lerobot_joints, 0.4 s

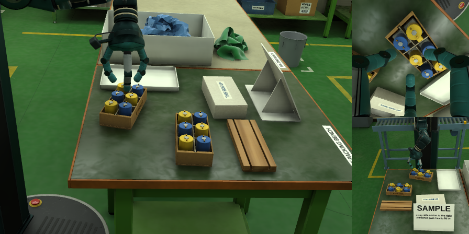R joints -18 -11 111 -40 -97 -97, 325 5 116, 0 0 -100, -32 95 0, 55, tips 0 -36 153, 31 18 152, -31 18 152. Torso joints 842. Base. Camera 570 -986 586, -9 87 -49, 99 14 7
{"j1.pos": -18.0, "j2.pos": -10.9, "j3.pos": 111.4, "j4.pos": -40.3, "j5.pos": -97.5, "j6.pos": -97.3, "grip.pos": 37, "thumb_x.pos": 0.0, "thumb_y.pos": -36.3, "thumb_z.pos": 152.8, "index_x.pos": 31.1, "index_y.pos": 17.9, "index_z.pos": 152.4, "middle_x.pos": -30.9, "middle_y.pos": 17.9, "middle_z.pos": 152.1, "t1.pos": 841.6, "forward.pos": 0.0, "left.pos": 0.0, "turn_left.pos": 0.0}

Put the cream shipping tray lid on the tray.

{"j1.pos": -20.9, "j2.pos": -4.5, "j3.pos": 107.2, "j4.pos": -40.5, "j5.pos": -98.1, "j6.pos": -100.1, "grip.pos": 45, "thumb_x.pos": 0.0, "thumb_y.pos": -40.6, "thumb_z.pos": 152.8, "index_x.pos": 34.9, "index_y.pos": 20.0, "index_z.pos": 152.4, "middle_x.pos": -35.1, "middle_y.pos": 20.1, "middle_z.pos": 152.2, "t1.pos": 841.6, "forward.pos": 0.0, "left.pos": 0.0, "turn_left.pos": 0.0}
